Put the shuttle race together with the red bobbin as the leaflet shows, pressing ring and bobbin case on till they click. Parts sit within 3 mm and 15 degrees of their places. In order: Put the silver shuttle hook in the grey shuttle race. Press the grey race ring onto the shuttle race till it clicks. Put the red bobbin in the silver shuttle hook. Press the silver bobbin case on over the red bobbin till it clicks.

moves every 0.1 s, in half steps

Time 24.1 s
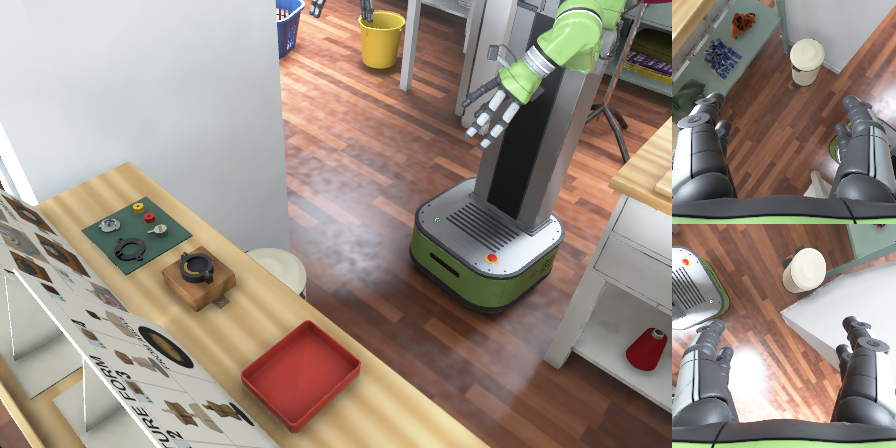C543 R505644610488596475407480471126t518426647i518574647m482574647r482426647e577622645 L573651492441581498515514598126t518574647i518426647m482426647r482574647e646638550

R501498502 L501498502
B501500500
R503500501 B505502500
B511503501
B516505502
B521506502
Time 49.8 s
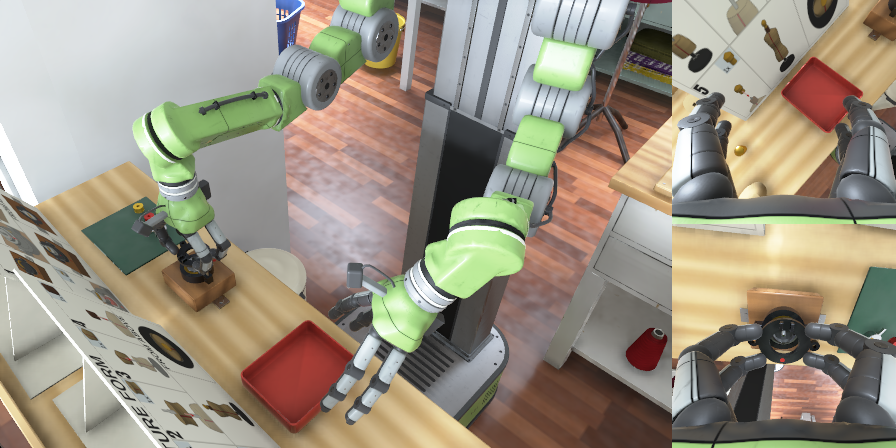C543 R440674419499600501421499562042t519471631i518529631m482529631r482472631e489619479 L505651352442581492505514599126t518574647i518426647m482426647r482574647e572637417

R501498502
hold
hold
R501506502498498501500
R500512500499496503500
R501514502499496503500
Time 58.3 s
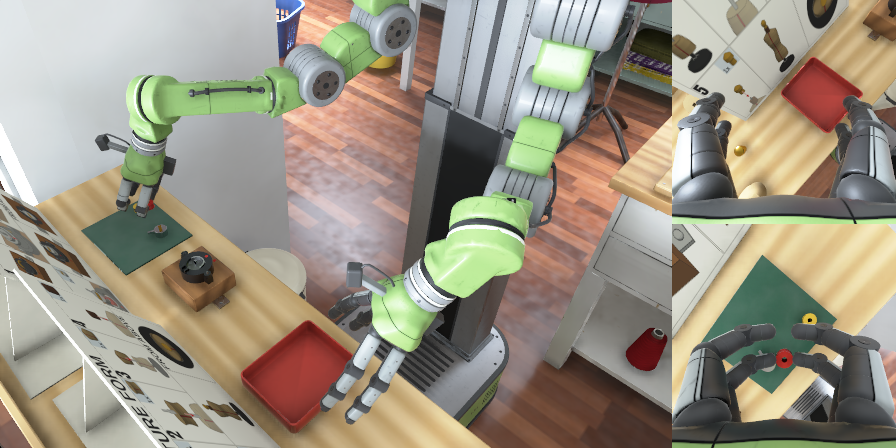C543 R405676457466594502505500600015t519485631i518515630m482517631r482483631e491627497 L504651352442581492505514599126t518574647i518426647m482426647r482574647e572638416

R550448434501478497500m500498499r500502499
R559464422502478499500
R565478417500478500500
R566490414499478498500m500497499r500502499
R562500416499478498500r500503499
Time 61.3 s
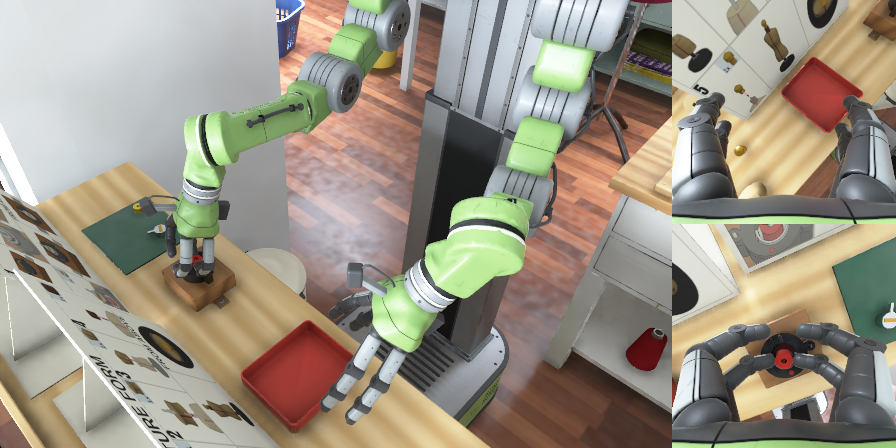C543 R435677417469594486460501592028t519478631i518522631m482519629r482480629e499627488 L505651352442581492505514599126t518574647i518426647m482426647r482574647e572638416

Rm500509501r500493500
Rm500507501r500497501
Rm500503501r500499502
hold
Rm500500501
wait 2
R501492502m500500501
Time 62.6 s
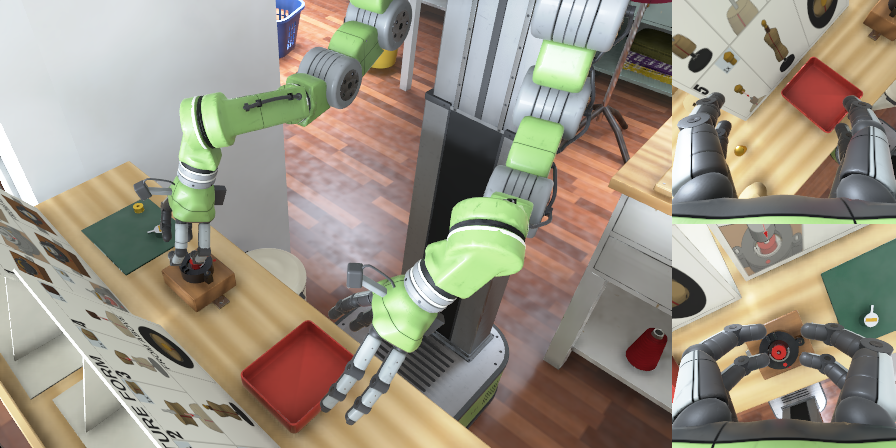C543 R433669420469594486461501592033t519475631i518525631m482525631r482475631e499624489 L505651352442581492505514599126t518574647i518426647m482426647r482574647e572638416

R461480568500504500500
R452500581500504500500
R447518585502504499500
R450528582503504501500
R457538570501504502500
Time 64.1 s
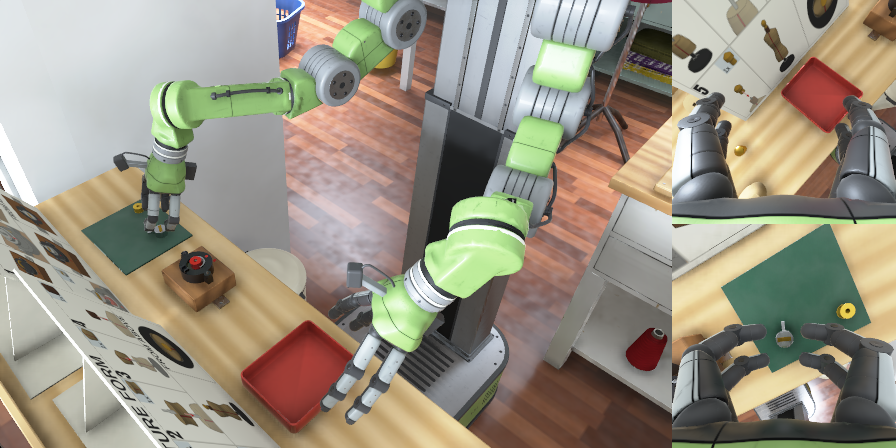C543 R414681450468594489468500595033t519475631i518525631m482525631r482475631e498630500 L505651352442581492505514599126t518574647i518426647m482426647r482574647e572638416

R479508496
R478518494
R484524496
R493526500
R501522502
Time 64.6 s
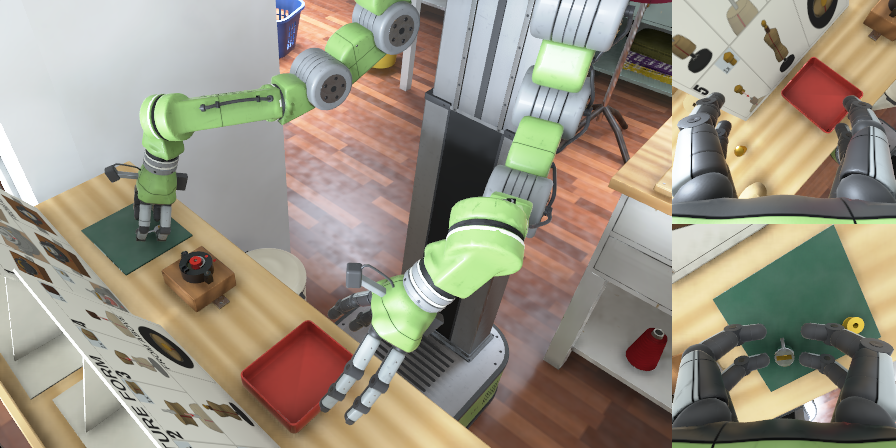C543 R409687449468594490469500595033t519475631i518525631m482525631r482475631e494630498 L504651352442581492505514599126t518574647i518426647m482426647r482574647e572638416

R502518503
R501512502
hold
hold
hold
hold
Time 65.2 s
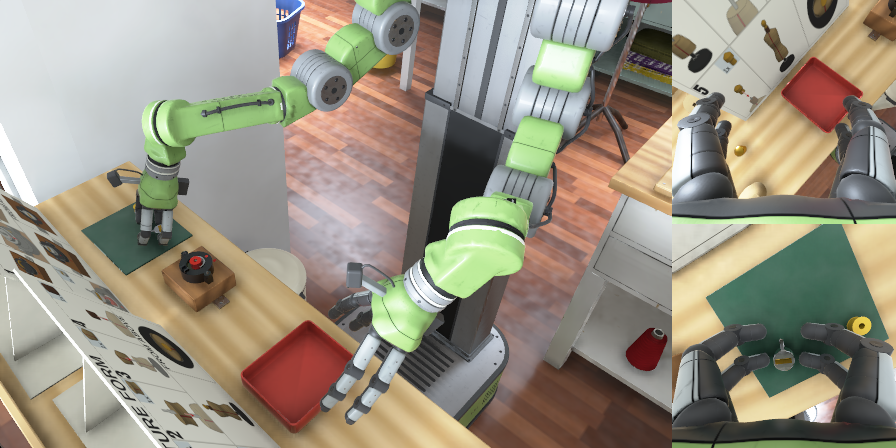C543 R409689449468594490469500595033t519475631i518525631m482525631r482475631e494631498 L504651352442581492505514599126t518574647i518426647m482426647r482574647e572638416

R503500501t500503500i500497500m500497500r500503500
R504502502t500505500i500495500m500494500r500505500
Ri500495500r500505500
Rt500503500i500495500m500495500r500505500
Rt500502500i500496500
Rt500502500m500499499r500500499
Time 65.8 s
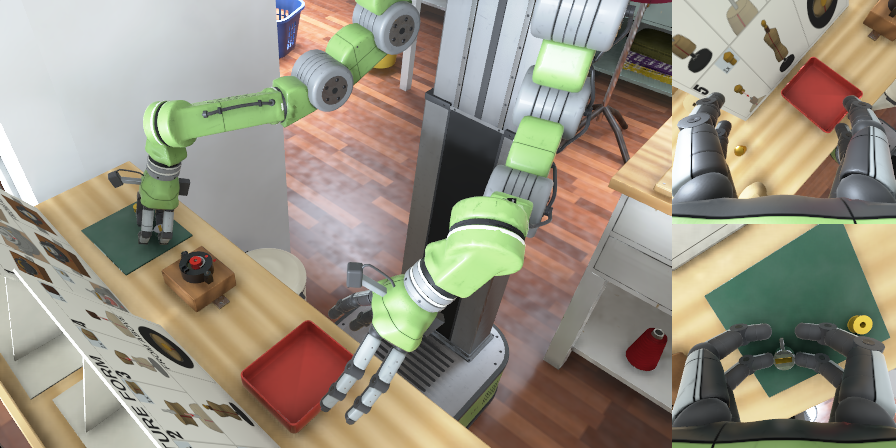C543 R410689449468594489469500595021t519481631i518518631m482519631r482481631e495631498 L505651352442581492505514599126t518574647i518426647m482426647r482574647e572638416

Rt500499499i500498499m500497498r500503499
Rt500500498i500496497m500493496r500506497
Rt500503497i500492495m500490495r500510495
R500494500t500504498i500492496m500489495r500511495
R502488499
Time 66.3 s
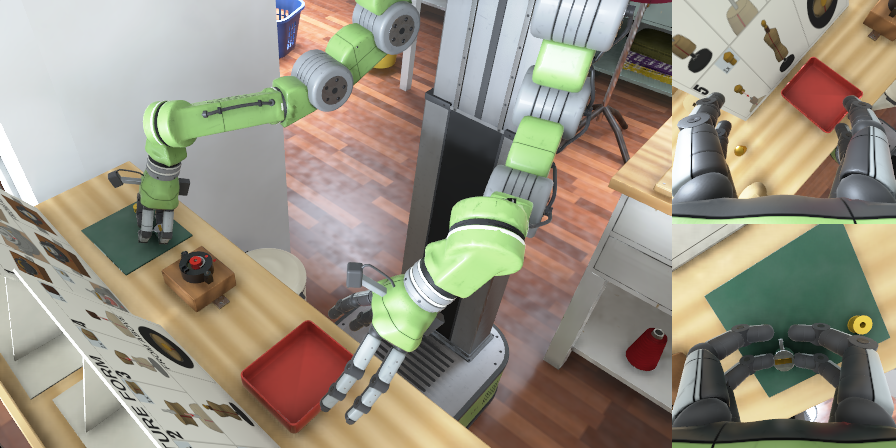C543 R409689449468594490469500595011t519484628i518511626m482517630r482482630e495631498 L505651352442581492505514599126t518574647i518426647m482426647r482574647e572638416

R504480500i500498500
R508468498t500498503i500508505m500500501r500501501
R509456495t500498503
R515442487r500502501
R525432474i500503501m500498500
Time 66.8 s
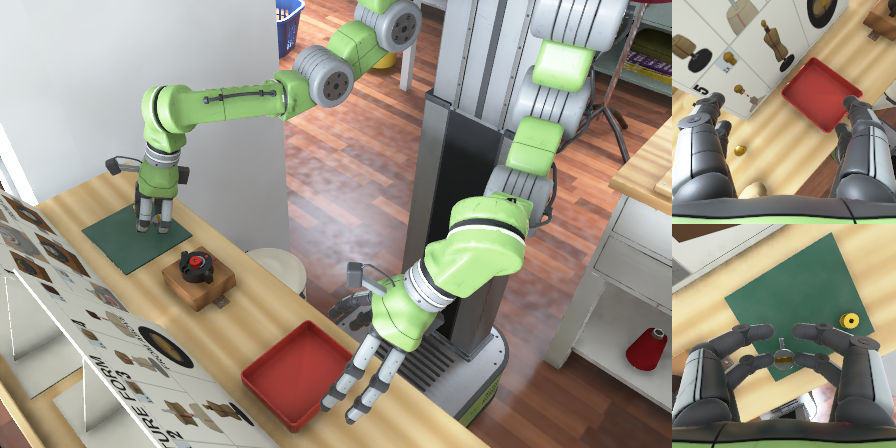C543 R411680447467594489469500595017t519483631i518516631m482519631r482481631e495628498 L504651352442581492505514599126t518574647i518426647m482426647r482574647e572638416

R540432461496494505500r500503499e516490496
R556438449493486511500m500497499r500504499e530500504
R567456436490478515500e541508511
R572476429488476516500m500496498r500504498e540514514 Le499498498
R572494429488474519500
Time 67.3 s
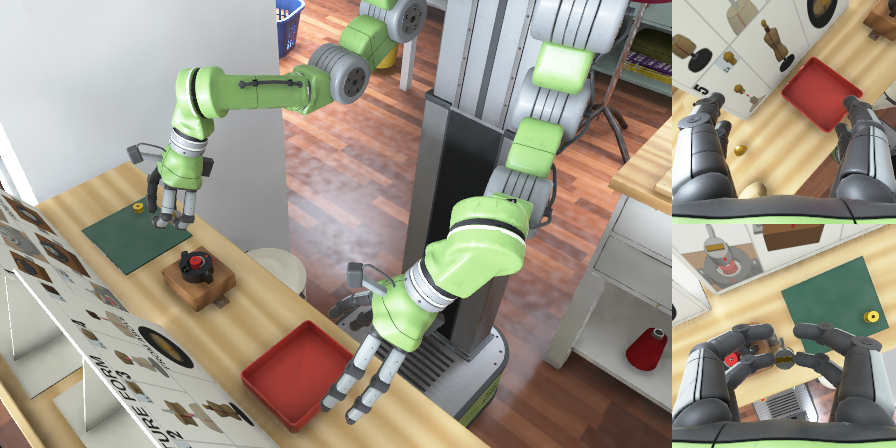C543 R426666433460589478456502590019t519483631i518517631m482519632r482482632e504629500 L505651352442581492506514599126t518574647i518426647m482426647r482574647e572638416

R566502434487474521500
R555510448487476521500m500495498r500504498
R542516460489478520500
R527516475490480519500
R516514488493486516500
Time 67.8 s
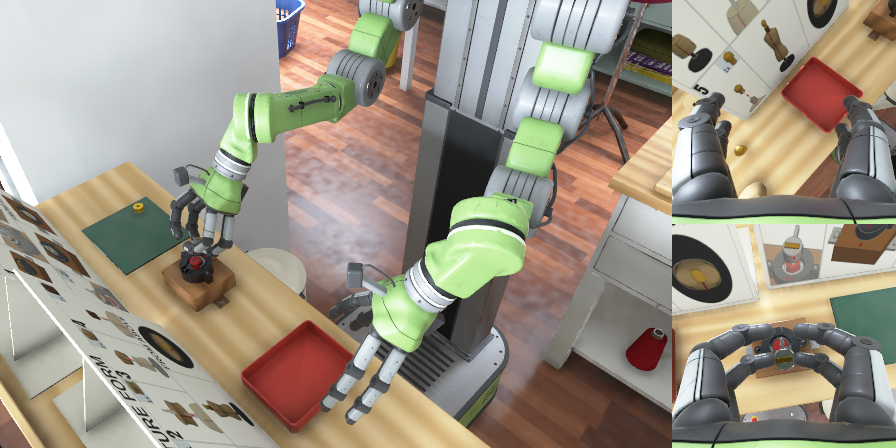C543 R438668419451578461438501579019t519483631i518517631m482519631r482482631e512634507 L505651352442581492505514599126t518574647i518426647m482426647r482574647e572638416

R510508497496492509500m500494497r500505497
hold
hold
Rm500494497
R500500500
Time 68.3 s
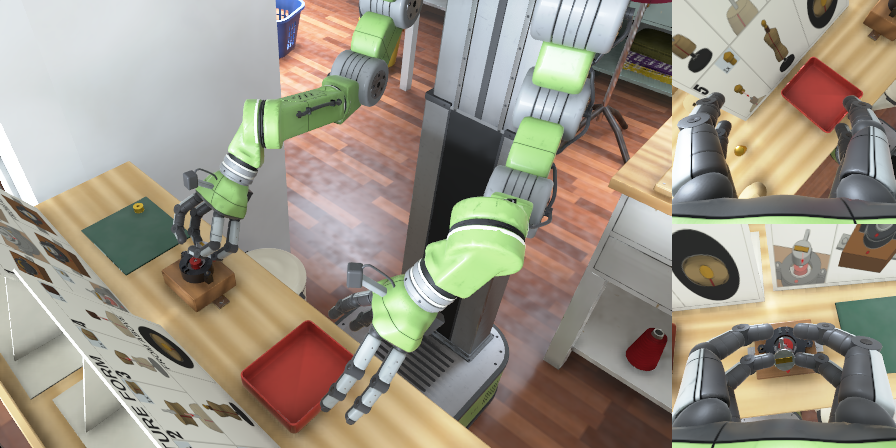C543 R439670418449575458435499576019t519483631i518517631m482518631r482482631e513635509 L505651352442581492505514599126t518574647i518426647m482426647r482574647e572638416

R495500499497502499500m500493497
R490504494496506500500r500506498
R490506494
R493508495
R495506499r500507497
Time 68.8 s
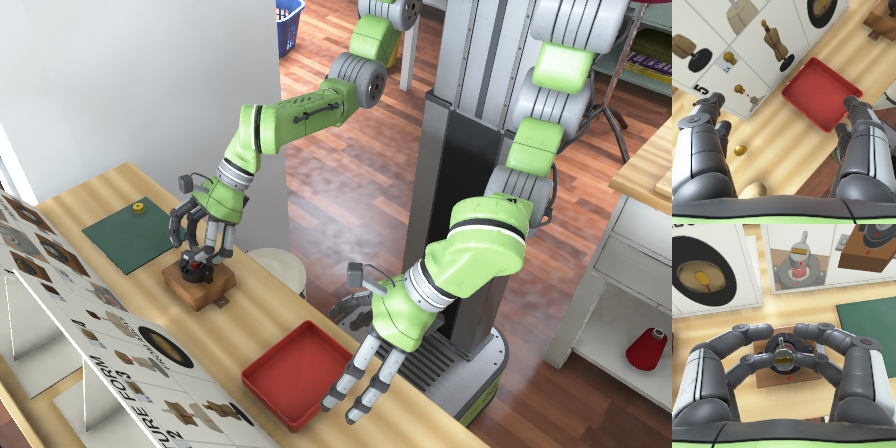C543 R437671416448574458438501578019t519483631i518517631m482518631r482482631e512636507 L505651352442581492505514599126t518574647i518426647m482426647r482574647e572638416

R497506499
R497504499m500493497
R497502499499500498500
R496502498501500495500
R496502498508500491500r500508497
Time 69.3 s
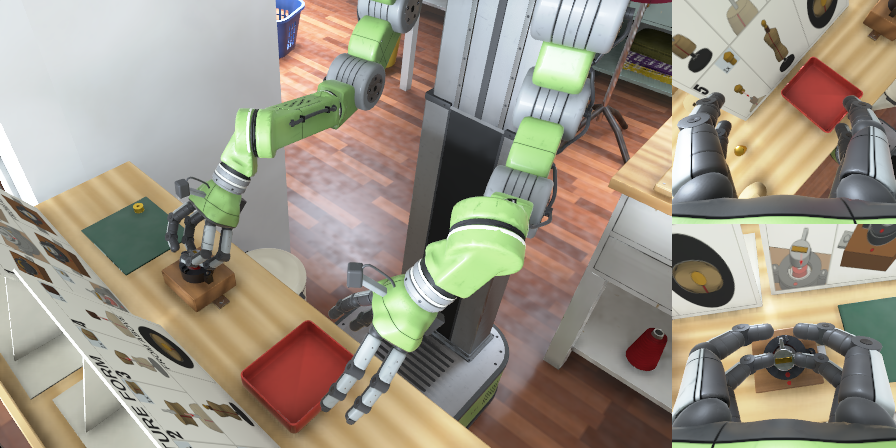C543 R436672416449575458438502578019t519483631i518517631m482518631r482482631e511636506 L505651352442581492505514599126t518574647i518426647m482426647r482574647e572638416

R495504496514500485500
R495504496518500478500m500492497
R496506498520500475500
R497506499521500476500
R498506501515500482500r500508496
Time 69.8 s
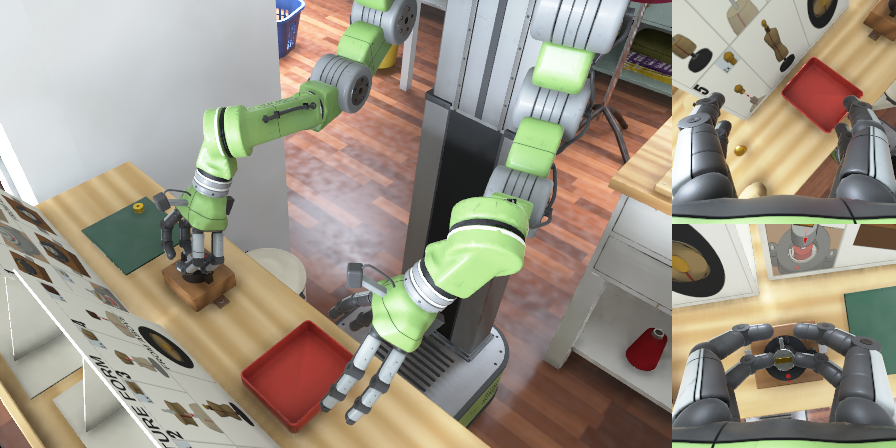C543 R435675415464589471438500578019t519483631i518517631m482518631r482482631e503631495 L505651352442581492505514599126t518574647i518426647m482426647r482574647e572638416

R501504502509500488500
Rr500509496
hold
hold
hold
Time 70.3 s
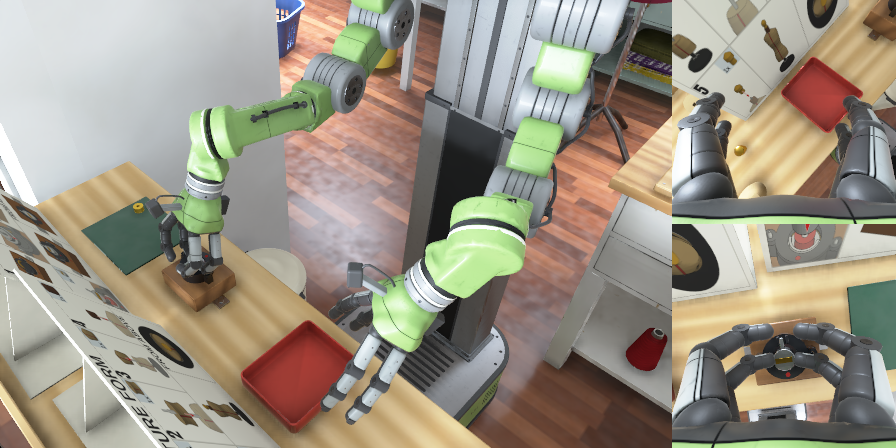C543 R436676415469592475438500578019t519483631i518517631m482518631r482482631e501629492 L505651352442581492505514599126t518574647i518426647m482426647r482574647e572638416

Rm500491497
hold
R500500500
Rm500491496r500509496
R501500502
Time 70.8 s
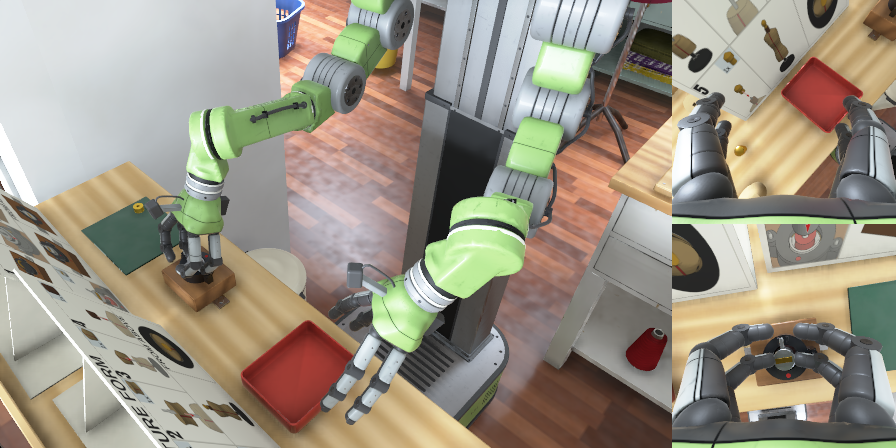C543 R435676415469592475438500578019t519483631i518517631m482518631r482482631e501629492 L505651352442581492505514599126t518574647i518426647m482426647r482574647e572638416

Rr500510496
hold
Rm500491496
hold
R499500503
R498500504
hold
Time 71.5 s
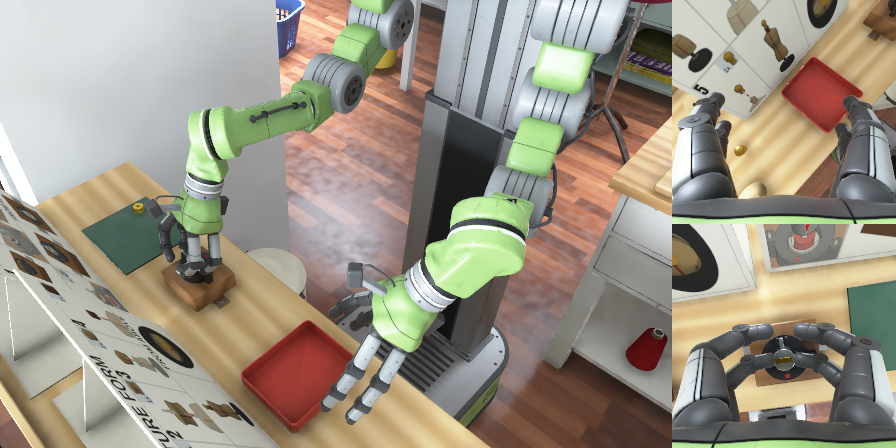C543 R435676415469592475438500578019t519483631i518517631m482518631r482482631e501629492 L505651352442581492505514599126t518574647i518426647m482426647r482574647e572638416

Rm500491496
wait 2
Rt500495500i500505500m500496496r500505496
Rt500493500i500507500m500500497r500502497
Rm500501497r500500497
R501498502500500500500i500504500m500501498r500499498
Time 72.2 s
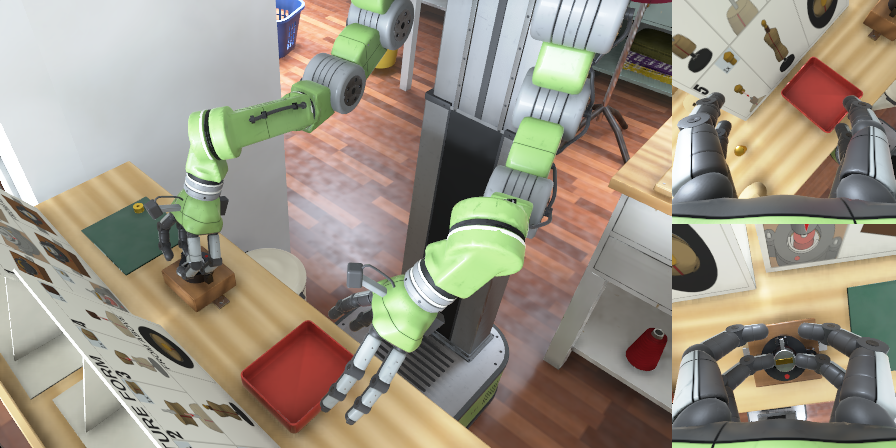C543 R435676415469592475438500578030t519477631i518523631m482519629r482482629e501629492 L505651352442581492505514599126t518574647i518426647m482426647r482574647e572638416

Rm500502499r500498499
Rm500502500r500497500
Rm500503501r500497501
Rm500503502r500496502
Rm500503502r500497502
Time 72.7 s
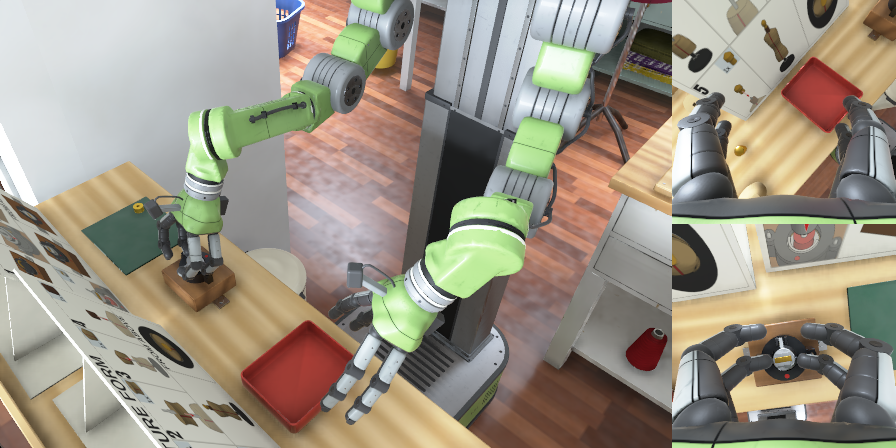C543 R435676415469592475438500578033t519476631i518525631m482523629r482478629e501629492 L505651352442581492505514599126t518574647i518426647m482426647r482574647e572638416

hold
Rm500501501r500499501
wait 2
R503490501
R504482500
R509482495
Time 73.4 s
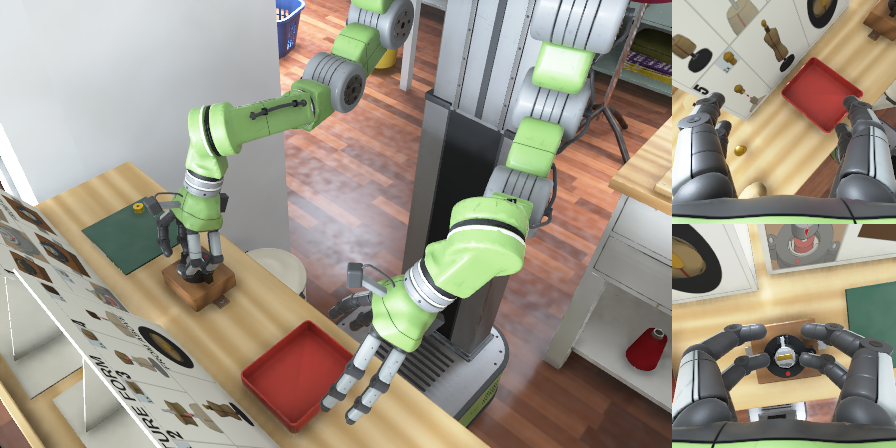C543 R435674415469592475438500578033t519476631i518525631m482525631r482476631e501629492 L505651352442581492505514599126t518574647i518426647m482426647r482574647e572638416

R514488488
R516492479
R516496479
R512502484
R508508491m500494499
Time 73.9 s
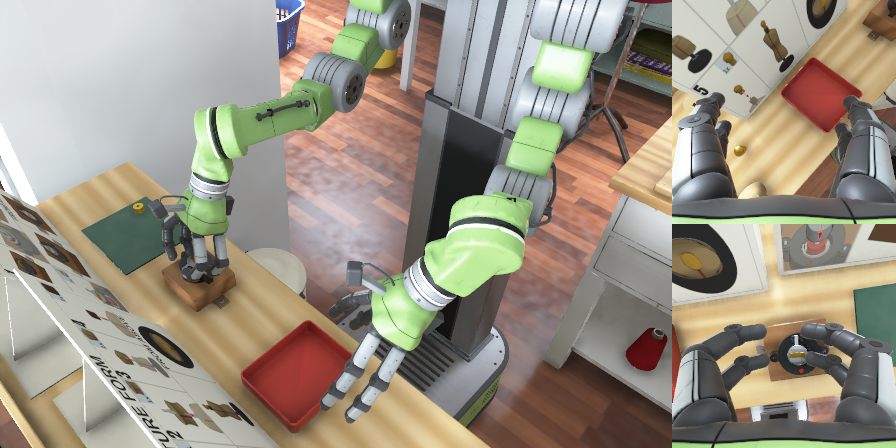C543 R438673411469592476438499578033t519476631i518525631m482532632r482476631e501628490 L504651352442581492506514599126t518574647i518426647m482426647r482574647e572638416

R506512494m500491498
R504514495m500488498
R504514495m500486497
R506512494m500484497
Rm500483496
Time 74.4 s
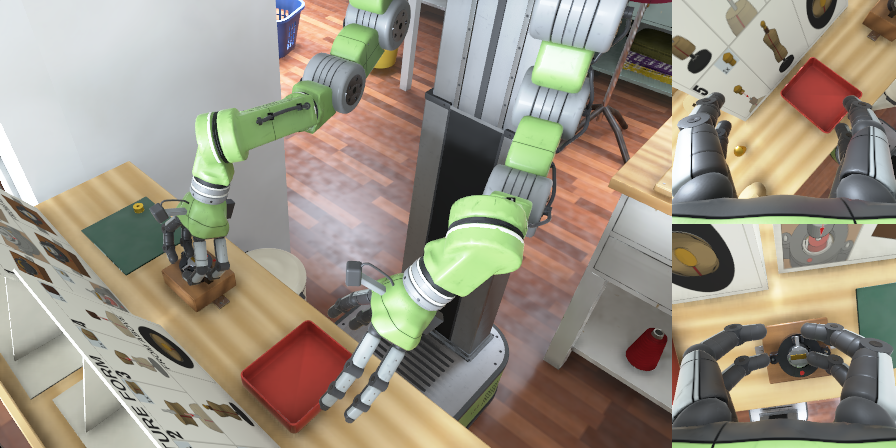C543 R438674411468592476438499578033t519476631i518525631m482533632r482476631e501628490 L504651352442581492506514599126t518574647i518426647m482426647r482574647e572638416

R506502494m500481496
R504496495m500480495
R502486499m500479494
R495478512m500478493
R488474523m500479492
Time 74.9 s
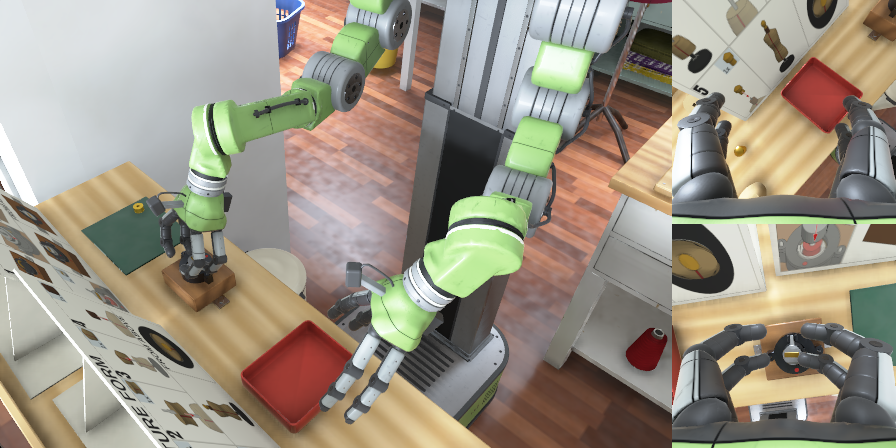C543 R437671413469592475437500578033t519476631i518525631m482517628r482476631e501627490 L504651352442581492505514599126t518574647i518426647m482426647r482574647e572638416

R490482519m500489496
Rm500507503
Rm500512505
Rm500511504
hold
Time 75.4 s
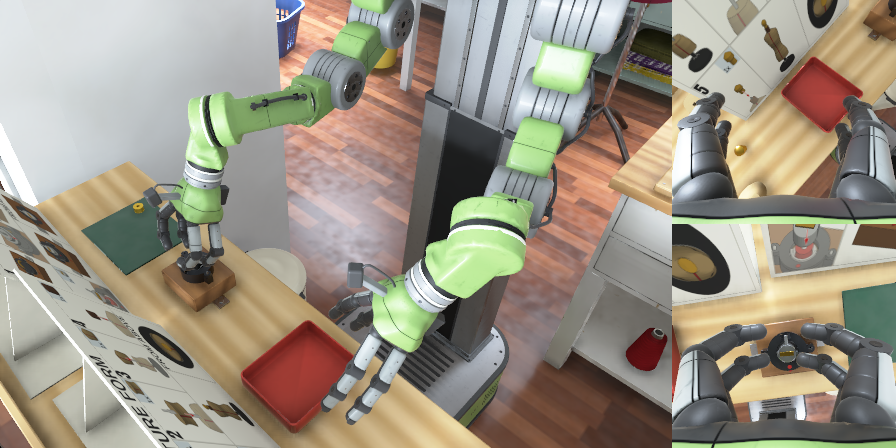C543 R436670415469592475438500578033t519476631i518525631m482522631r482476631e501627491 L505651352442581492505514599126t518574647i518426647m482426647r482574647e572638416

Rm500503500
R499506503
R499516505m500501500
R499524505
R499526505
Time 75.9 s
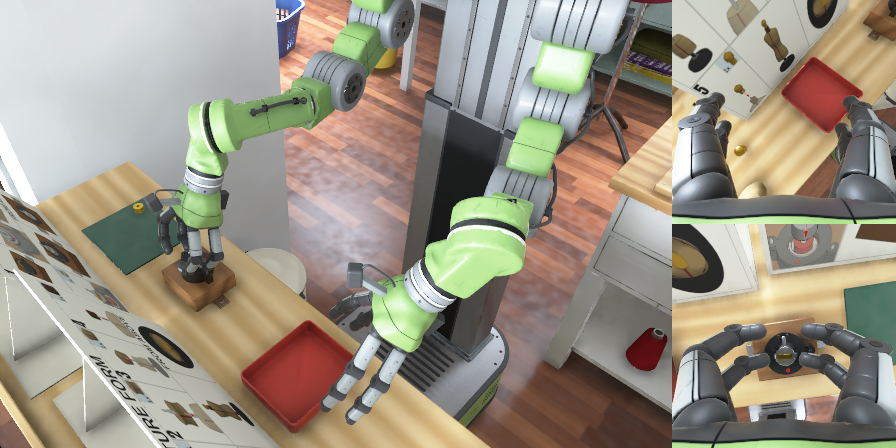C543 R436674415469592475438500578033t519476631i518525631m482524631r482476631e501628492 L505651352442581492505514599126t518574647i518426647m482426647r482574647e572638416

R499522503
R498514501
R500506500
R501502502
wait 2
Rt500505500i500495500m500495500r500505500
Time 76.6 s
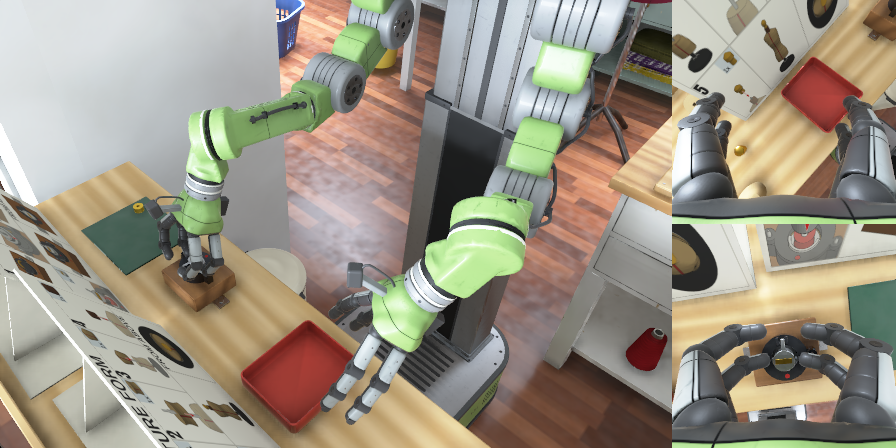C543 R435676415469592475438500578033t519476631i518525631m482524630r482476630e501629492 L505651352442581492505514599126t518574647i518426647m482426647r482574647e572638416

hold
Ri500495500r500505500
Rt500503500i500496500m500496500r500504500
Rm500500501r500500501
Rt500499500i500499500r500501500
Rt500499499i500497498m500496498r500504498
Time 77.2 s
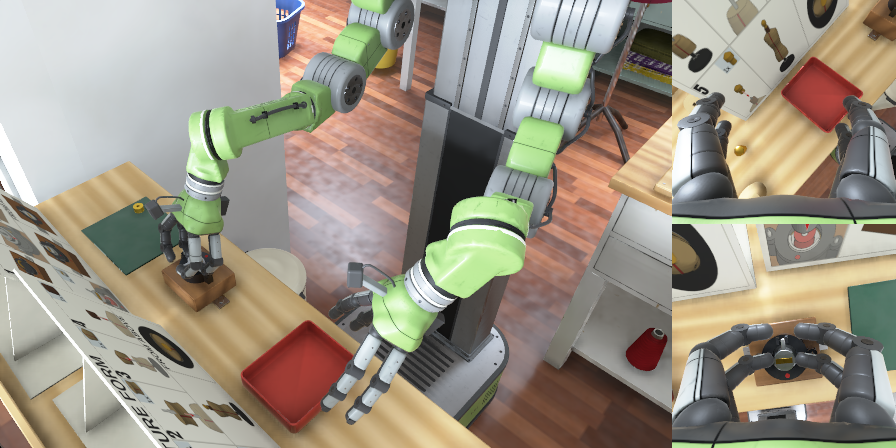C543 R435676415469592475438500578020t519482631i518518631m482521631r482480631e501629492 L505651352442581492505514599126t518574647i518426647m482426647r482574647e572638416

Rt500501498i500493497m500493497r500508497
Rt500505497i500490495m500489495r500511495
hold
Ri500496498
hold
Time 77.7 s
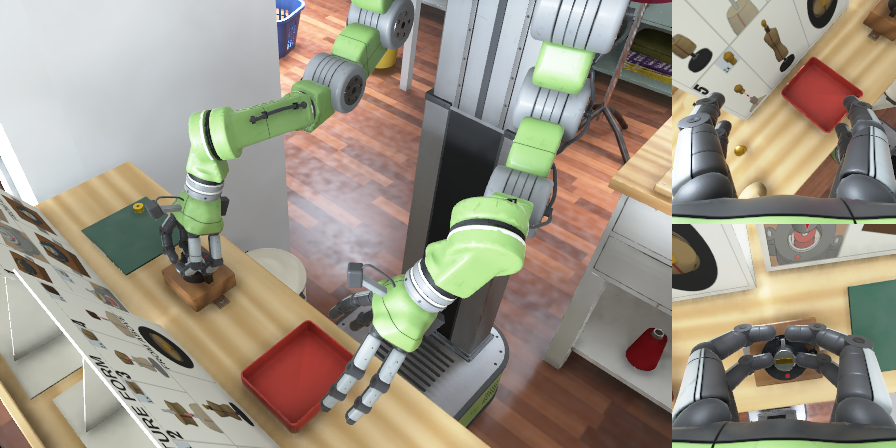C543 R435676415469592475438500578007t519486628i518508626m482521630r482480631e501629492 L505651352442581492505514599126t518574647i518426647m482426647r482574647e572638416

hold
Rt500497503i500509505m500496500r500503500
Rr500504500
Rm500495500
Ri500503501m500494500r500505500
Rm500494499r500505499
Rm500493499r500506499
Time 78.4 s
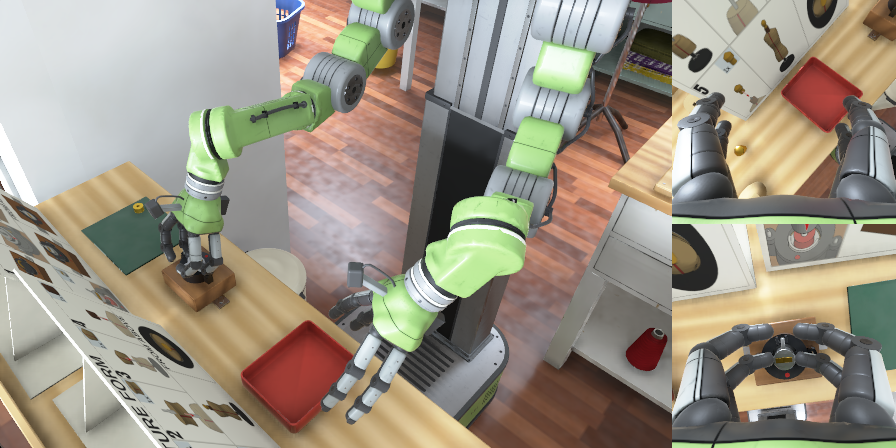C543 R435676415469592475438500578019t519483631i518517631m482520632r482480632e501629492 L505651352442581492505514599126t518574647i518426647m482426647r482574647e572638416

R501502502m500493498r500506498
R501500502m500492498r500507498
Rm500492497r500508497
R501498502
R500498500m500491496r500509496
hold
Rm500490496r500510496
Rm500490495r500510495
Rm500489495r500511495
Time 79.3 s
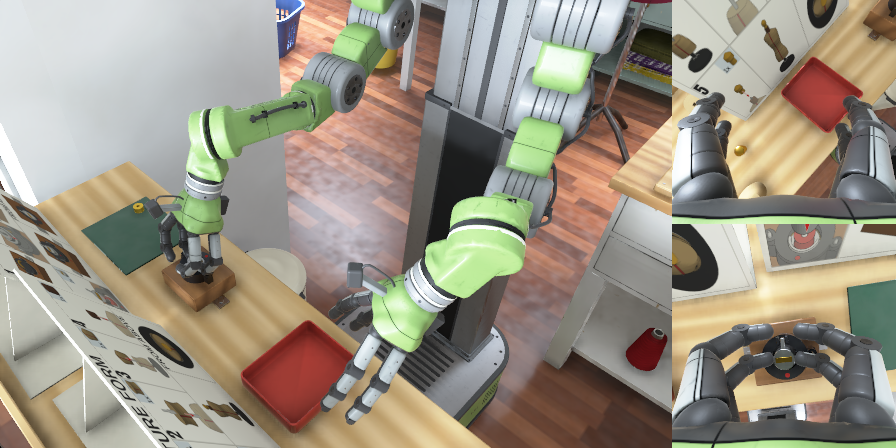C543 R435676415469592475438500578019t519483631i518517631m482520632r482480632e501629492 L505651352442581492505514599126t518574647i518426647m482426647r482574647e572638416

Rm500489494r500511494
R501498502m500488494r500512494
R501496502
R501494502m500487493r500513493
R501494502
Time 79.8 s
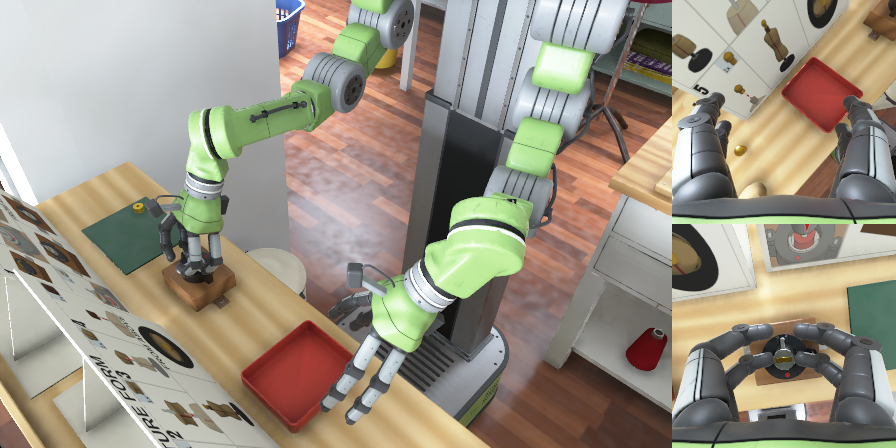C543 R435676415469592475438500578019t519483631i518517631m482520632r482480632e501629492 L505651352442581492505514599126t518574647i518426647m482426647r482574647e572638416

R501492502m500486492r500514492
hold
Rr500515492
Rm500488493r500513493
hold
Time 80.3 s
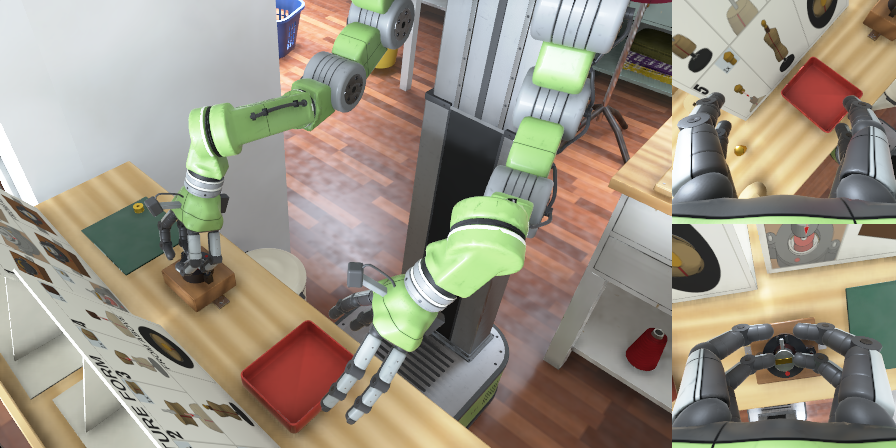C543 R435675415469592475438500578019t519483631i518517631m482518630r482482630e501629492 L505651352442581492505514599126t518574647i518426647m482426647r482574647e572638416

hold
R501494502
R504486502498500501500m500487494
R509480508489498513500
R516480516478496526500
R521484520471494535500r500513494
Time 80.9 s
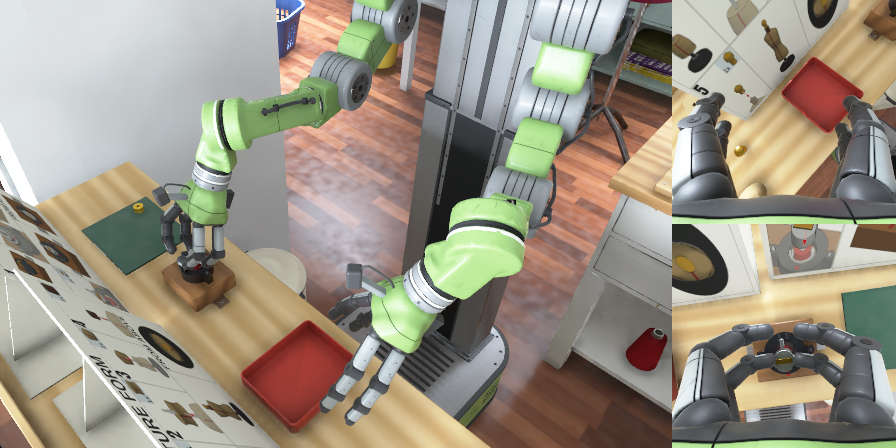C543 R437671416461586468437500577018t519483631i518517631m482518630r482482630e506631498 L504651352442581492506514599126t518574647i518426647m482426647r482574647e572638416

R520488519473496534500
R513492511482498522500
hold
hold
hold
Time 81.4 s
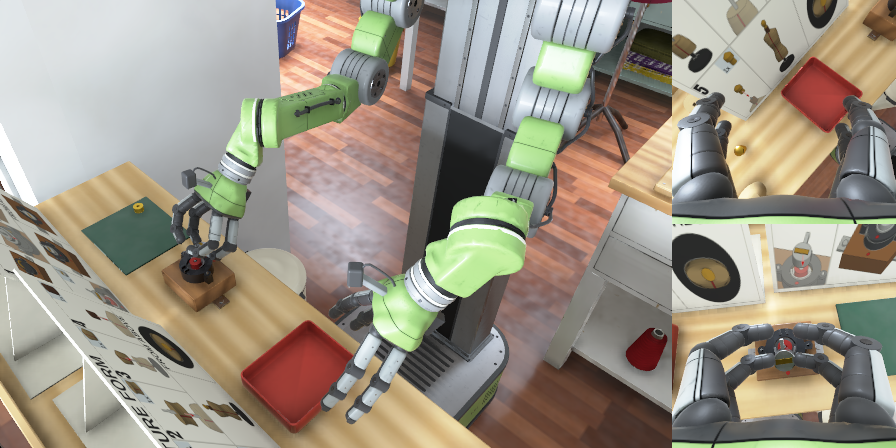C543 R439669418449574456435501576018t519483631i518517631m482518630r482482630e513635509 L505651352442581492505514599126t518574647i518426647m482426647r482574647e572638416

hold
hold
R498500501
R492504498503502501500
R491506496
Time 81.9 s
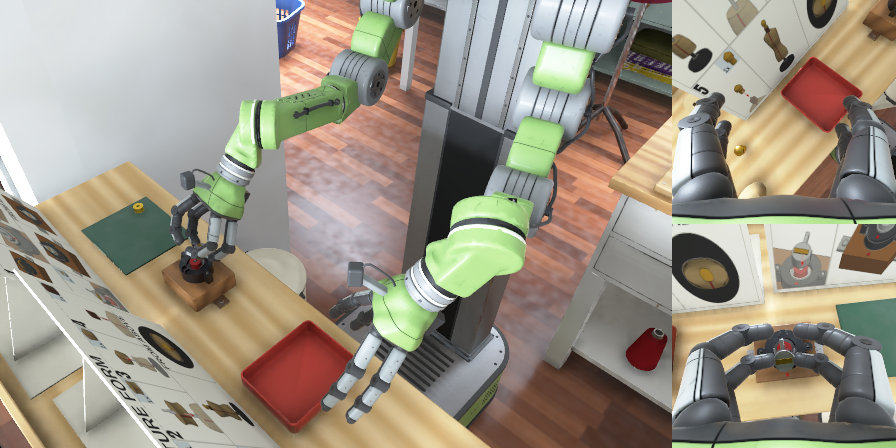C543 R438670417449575457436500576018t519483631i518517631m482518630r482482630e513635508 L505651352442581492505514599126t518574647i518426647m482426647r482574647e572638416

R494506494m500486495r500514495
R497506495
R498504497
R497504499
R497504499499500498500m500486493
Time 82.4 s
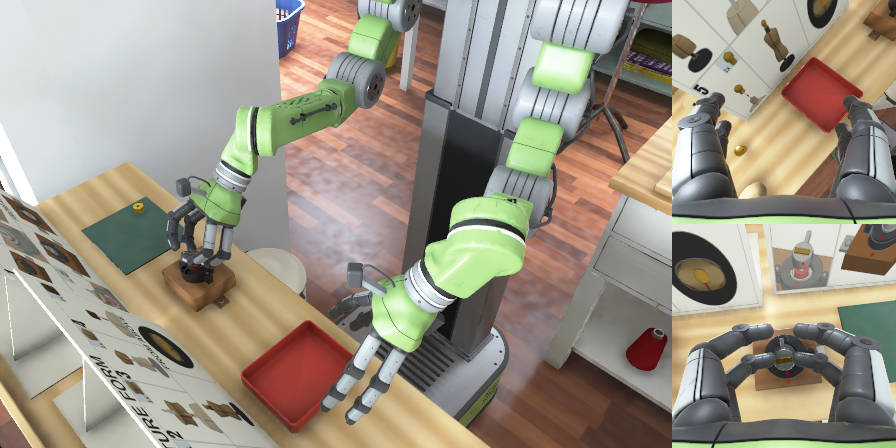C543 R437672416449575458436499577018t519483631i518517631m482518631r482483631e512635506 L505651352442581492505514599126t518574647i518426647m482426647r482574647e572638416

R496504498504500495500r500514493
R495502499508500491500
R494504497513500483500
R496506498518500478500
R496506498520500475500m500486492
